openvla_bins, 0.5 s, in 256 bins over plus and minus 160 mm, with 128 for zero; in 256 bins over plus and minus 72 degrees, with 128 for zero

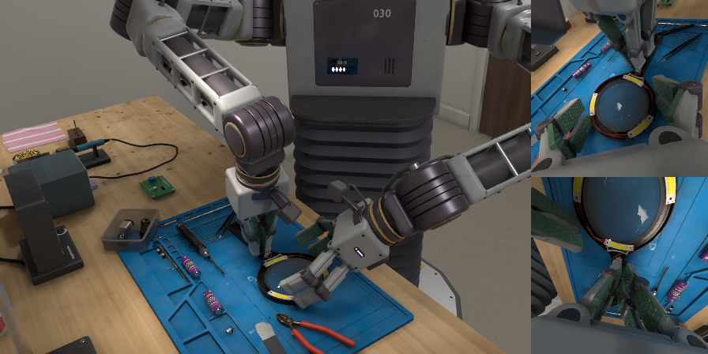R -15 98 873, -3 70 72, -92 27 -29, 7. L 53 140 814, -71 49 50, 24 -50 83, 104. Camera 552, -7 -87 -49

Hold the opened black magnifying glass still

128 132 131 128 128 128 16 128 128 128 128 128 128 228
